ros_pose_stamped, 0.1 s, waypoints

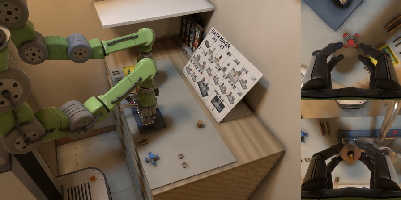R 486 -22 90, 0 0 -100, 0 100 0, 32, tips 19 -24 146, 18 24 146, -18 24 146, -18 -25 146. L 570 237 63, 0 0 -100, -71 70 0, 38, tips 18 27 146, 18 -27 147, -18 -27 147, -18 27 147. Base. Camera 280 -682 896, 22 66 -72, 95 -32 0
right_pose: {position: {x: 0.4863, y: -0.0218, z: 0.0898}, orientation: {x: -0.002, y: -1.000, z: -0.001, w: 0.000}}
right_gripper: {position: 0.0316}
right_thumb: {thumb_x: 0.0190, thumb_y: -0.0238, thumb_z: 0.1457}
right_index: {index_x: 0.0184, index_y: 0.0238, index_z: 0.1457}
right_middle: {middle_x: -0.0184, middle_y: 0.0242, middle_z: 0.1457}
right_ring: {ring_x: -0.0184, ring_y: -0.0247, ring_z: 0.1455}
left_pose: {position: {x: 0.5699, y: 0.2366, z: 0.0631}, orientation: {x: 0.386, y: -0.923, z: 0.000, w: 0.002}}
left_gripper: {position: 0.0379}
left_thumb: {thumb_x: 0.0183, thumb_y: 0.0271, thumb_z: 0.1463}
left_index: {index_x: 0.0184, index_y: -0.0268, index_z: 0.1469}
left_middle: {middle_x: -0.0184, middle_y: -0.0268, middle_z: 0.1468}
left_ring: {ring_x: -0.0184, ring_y: 0.0267, ring_z: 0.1467}
base: {forward: 0.0000, left: 0.0000, turn_left: 0.000}

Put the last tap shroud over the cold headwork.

right_pose: {position: {x: 0.4864, y: -0.0220, z: 0.0892}, orientation: {x: 0.002, y: -1.000, z: -0.001, w: -0.001}}
right_gripper: {position: 0.0186}
right_thumb: {thumb_x: 0.0190, thumb_y: -0.0248, thumb_z: 0.1457}
right_index: {index_x: 0.0184, index_y: 0.0248, index_z: 0.1457}
right_middle: {middle_x: -0.0184, middle_y: 0.0252, middle_z: 0.1457}
right_ring: {ring_x: -0.0184, ring_y: -0.0257, ring_z: 0.1455}
left_pose: {position: {x: 0.5707, y: 0.2362, z: 0.0562}, orientation: {x: 0.386, y: -0.923, z: 0.000, w: 0.002}}
left_gripper: {position: 0.0377}
left_thumb: {thumb_x: 0.0183, thumb_y: 0.0272, thumb_z: 0.1467}
left_index: {index_x: 0.0184, index_y: -0.0276, index_z: 0.1464}
left_middle: {middle_x: -0.0184, middle_y: -0.0272, middle_z: 0.1468}
left_ring: {ring_x: -0.0184, ring_y: 0.0268, ring_z: 0.1469}
base: {forward: 0.0002, left: 0.0006, turn_left: 0.000}
